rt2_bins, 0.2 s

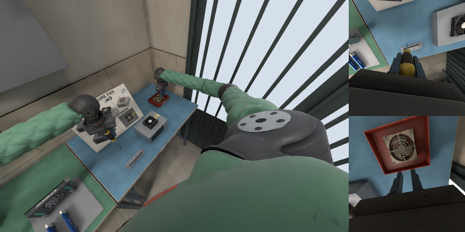R 823 -468 91, 0 0 -100, 28 -96 0, 22. L 557 18 260, 0 -1 -100, -22 -97 1, 29. Base. Head -38 50. Camera 126 -51 772, 50 -39 -77, -62 -79 0

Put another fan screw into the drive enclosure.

0 143 114 120 128 128 128 204 128 128 128 128 128 128 255 128 128 128 128 128
